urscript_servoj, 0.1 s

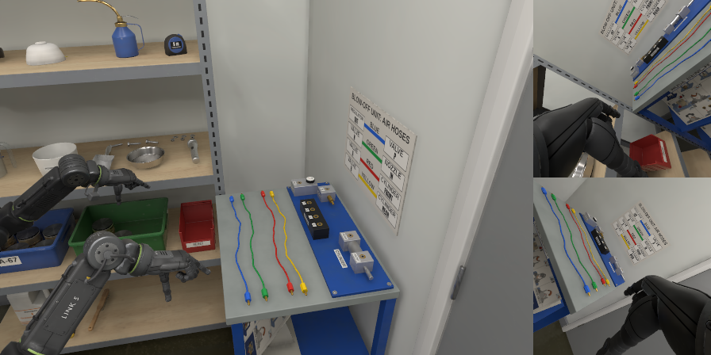R joints -3 14 -11 131 -13 -78 12, 462 -222 166, 24 -25 -94, 97 0 25, 61, tips 13 -11 103, 13 89 104, 5 37 63, -9 33 56, -18 33 50. L joints -4 14 -11 132 -12 -78 12, 461 226 168, 25 25 -94, -97 0 -25, 61, tips 13 11 103, 13 -89 104, 5 -37 63, -8 -34 56, -18 -33 50. Torso joints 870. Base. Camera 314 -809 767, 45 74 -50, 84 -54 -3
servoj([-0.0539, 0.2365, -0.1969, 2.2924, -0.2206, -1.3692, 0.2024]) # right
rq_move(63) # right
set_thumb([0.013, -0.011, 0.103]) # right
set_index([0.013, 0.089, 0.104]) # right
set_middle([0.005, 0.037, 0.063]) # right
set_ring([-0.009, 0.033, 0.056]) # right
set_little([-0.018, 0.033, 0.050]) # right
servoj([-0.0615, 0.2437, -0.1869, 2.3021, -0.2176, -1.3681, 0.2056]) # left
rq_move(63) # left
set_thumb([0.013, 0.011, 0.103]) # left
set_index([0.013, -0.089, 0.104]) # left
set_middle([0.005, -0.037, 0.063]) # left
set_ring([-0.008, -0.034, 0.056]) # left
set_little([-0.018, -0.033, 0.050]) # left
set_torso([0.870])
set_base([0.000, 0.000, 0.0000])

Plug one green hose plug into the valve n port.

servoj([-0.0800, 0.2369, -0.1993, 2.2692, -0.2328, -1.3232, 0.2170]) # right
rq_move(97) # right
set_thumb([0.013, -0.002, 0.104]) # right
set_index([0.013, 0.080, 0.105]) # right
set_middle([0.005, 0.037, 0.062]) # right
set_little([-0.017, 0.033, 0.051]) # right
servoj([-0.0775, 0.2410, -0.1921, 2.2743, -0.2271, -1.3362, 0.2157]) # left
rq_move(97) # left
set_thumb([0.013, 0.002, 0.104]) # left
set_index([0.013, -0.080, 0.105]) # left
set_middle([0.005, -0.036, 0.062]) # left
set_ring([-0.009, -0.034, 0.056]) # left
set_little([-0.017, -0.032, 0.050]) # left
